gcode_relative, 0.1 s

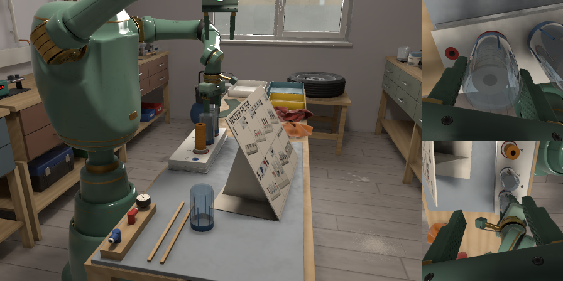R 459 24 443, 0 0 -100, -97 -26 0, 67. L 403 161 145, 0 0 -100, -38 -93 0, 58. Base. Camera 707 -1131 539, -22 91 -36, 97 23 0

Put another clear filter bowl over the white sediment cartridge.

T2 G91 G1 X-0.4 Y-0.2 Z0.3 A-0.3 B0.2 C-7.5 S52.1
